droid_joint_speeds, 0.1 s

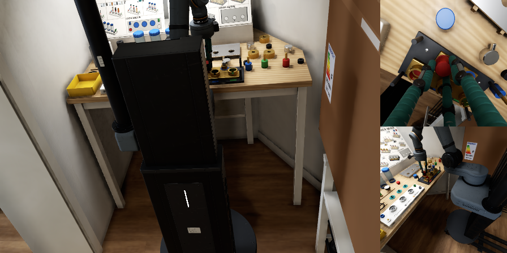R joints -3 12 22 124 -10 40 84, 513 -40 876, 0 0 -100, 97 -23 0, 34. Torso joints 712. Base. Camera -930 -234 1632, 78 18 -60, 11 -98 -15

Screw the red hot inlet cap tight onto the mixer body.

[-0.32, 0.51, 0.03, -0.06, 0.01, 0.03, 1.96, 0.76, 0.000, 0.000, 0.000, 0.00]
